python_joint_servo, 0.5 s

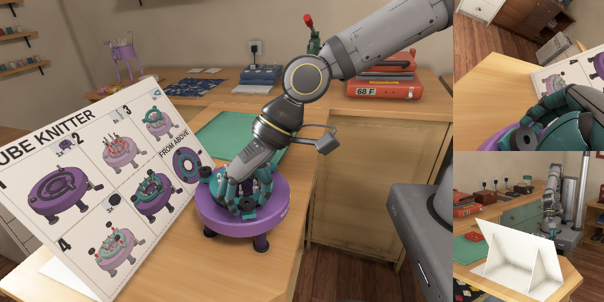R joints -20 4 -9 113 22 30 -34, 480 129 119, -1 -1 -100, 87 49 -2, 36, tips 12 15 104, 18 63 106, 3 64 105. Torso joints 539. Base. Camera 419 448 425, 23 -82 -52, -97 -20 -11
arm.servo_j([-0.347, 0.065, -0.154, 1.975, 0.381, 0.526, -0.589])
arm.gripper.move(0.036)
arm.move_thumb(0.012, 0.015, 0.104)
arm.move_index(0.018, 0.063, 0.106)
arm.move_middle(0.003, 0.064, 0.105)
torso.move(0.539)
base.move(0.000, 0.000, 0.000)

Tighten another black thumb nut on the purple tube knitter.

arm.servo_j([-0.113, 0.394, -0.075, 1.542, 0.709, 1.255, -1.767])
arm.gripper.move(0.037)
arm.move_index(0.018, 0.064, 0.106)
